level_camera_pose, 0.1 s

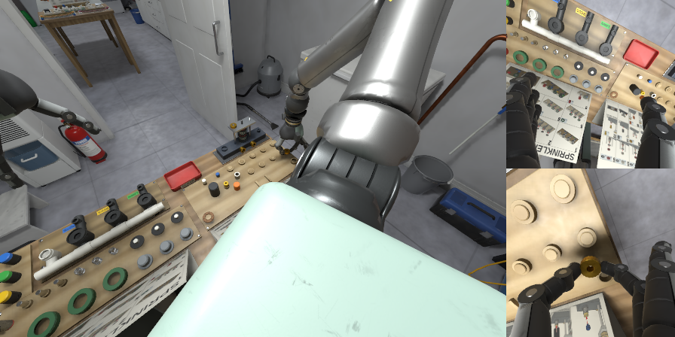R 147 575 550, 0 100 -1, 95 0 30, 21, tips 0 -20 144, 23 84 143, 0 18 146, -23 81 143. L -388 259 250, 0 100 0, 54 0 84, 126, tips 0 76 145, 23 -74 147, 0 -74 147, -23 -74 147. Camera 622, 0 79 62, 100 0 0
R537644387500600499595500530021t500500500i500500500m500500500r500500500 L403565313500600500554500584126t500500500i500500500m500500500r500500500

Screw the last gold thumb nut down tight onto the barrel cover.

R535640388500600499594500534006t500509497i500504496m500486495r500496502
